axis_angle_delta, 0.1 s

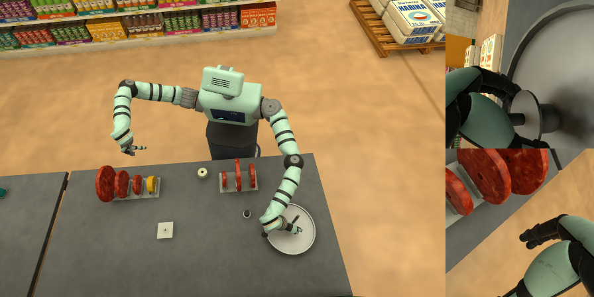R 456 -396 1065, -36 31 -88, 20 -90 -39, 81, tips 13 -10 103, 18 89 104, 3 89 105. L 623 396 847, -41 11 -91, -25 -97 0, 50, tips 13 -9 105, 20 -71 106, 6 -72 106. Base. Camera 935 207 2051, -49 -16 -86, -21 98 -6

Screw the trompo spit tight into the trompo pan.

right position: 0.0 0.0 0.0; thumb: 0.0 0.0 0.0
left position: 0.0 0.0 0.1; rotation: 0.00 0.01 -1.00 6.3; gripper: 3.5; thumb: 0.0 -1.3 -0.1; index: -0.1 0.5 0.0; middle: 0.0 0.8 -0.1
